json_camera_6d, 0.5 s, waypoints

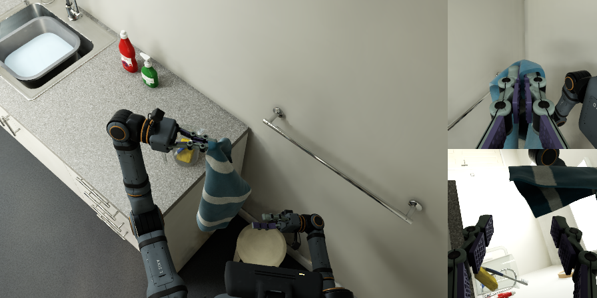R 133 260 1519, -90 -12 -42, 42 -50 -76, 64. L -35 -10 1065, 97 22 -8, -23 83 -50, 2. Camera 1505, 5 -51 -86
{"right": {"position": [0.133, 0.260, 1.519], "rotation": [0.122, 0.855, -0.504, 0.417, -0.505, -0.756], "gripper": 0.064}, "left": {"position": [-0.035, -0.010, 1.065], "rotation": [0.044, -0.506, -0.861, -0.226, 0.835, -0.502], "gripper": 0.002}}

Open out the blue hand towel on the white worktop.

{"right": {"position": [0.132, 0.260, 1.519], "rotation": [0.122, 0.855, -0.505, 0.416, -0.506, -0.756], "gripper": 0.064}, "left": {"position": [-0.035, -0.010, 1.065], "rotation": [0.044, -0.506, -0.861, -0.228, 0.834, -0.502], "gripper": 0.000}}
